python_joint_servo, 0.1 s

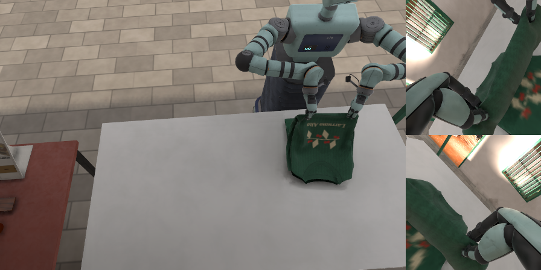R joints 95 60 -71 120 87 -100 115, 518 -107 220, 10 0 -100, 100 1 10, 1, tips 10 27 105, 18 39 105, 6 43 106. L joints 89 58 -63 118 85 -89 87, 517 80 221, 10 0 -100, -93 37 -9, 1, tips 16 -26 105, 18 -41 105, 4 -38 105. Torso joints 214. Base. Camera 1225 -535 1284, -50 -4 -87, -2 100 -4
right.servo_j([1.667, 1.039, -1.241, 2.102, 1.524, -1.748, 2.009])
right.gripper.move(0.001)
right.move_thumb(0.010, 0.027, 0.105)
right.move_index(0.018, 0.039, 0.105)
right.move_middle(0.006, 0.043, 0.106)
left.servo_j([1.557, 1.016, -1.106, 2.067, 1.481, -1.546, 1.526])
left.gripper.move(0.001)
left.move_thumb(0.016, -0.026, 0.105)
left.move_index(0.018, -0.041, 0.105)
left.move_middle(0.004, -0.038, 0.105)
torso.move(0.214)
base.move(0.000, 0.000, 0.000)

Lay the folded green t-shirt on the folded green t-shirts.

right.servo_j([1.652, 1.052, -1.257, 2.173, 1.491, -1.768, 2.077])
right.gripper.move(0.000)
right.move_thumb(0.015, 0.054, 0.093)
right.move_index(0.016, 0.023, 0.096)
right.move_middle(0.004, 0.032, 0.100)
left.servo_j([1.535, 1.027, -1.119, 2.139, 1.433, -1.561, 1.591])
left.gripper.move(0.000)
left.move_thumb(0.016, -0.053, 0.094)
left.move_index(0.015, -0.022, 0.096)
left.move_middle(0.004, -0.030, 0.100)
